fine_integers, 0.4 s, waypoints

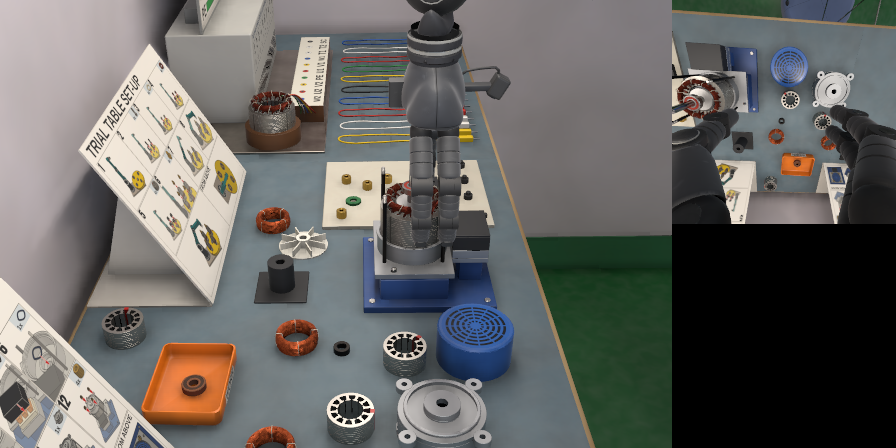R 598 -25 244, -1 1 -100, -34 94 1, 121, tips 0 -73 177, 15 70 178, -15 70 178. Base. Camera 383 782 727, 33 -78 -53, -93 -37 -3
59784,-2533,24390,5477,-30868,-118,12057,0,-7275,17743,1517,7028,17849,-1517,7034,17831,0,0,0

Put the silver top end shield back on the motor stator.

56704,4412,16414,5524,-30812,-534,11682,0,-7214,17680,1517,7034,17856,-1517,6979,17827,8,0,3
